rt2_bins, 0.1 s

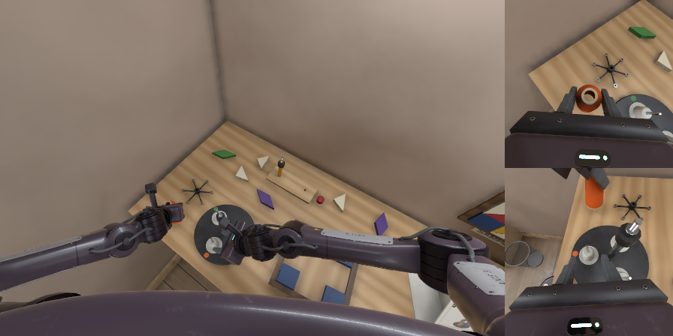R 345 123 97, 21 60 -77, 95 -32 1, 47. L 441 307 110, 60 16 -78, 25 -97 0, 45. Base. Camera 127 8 830, 57 5 -82, 8 -100 0

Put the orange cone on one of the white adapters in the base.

0 125 125 130 128 128 128 147 127 126 131 128 128 124 173 128 128 128
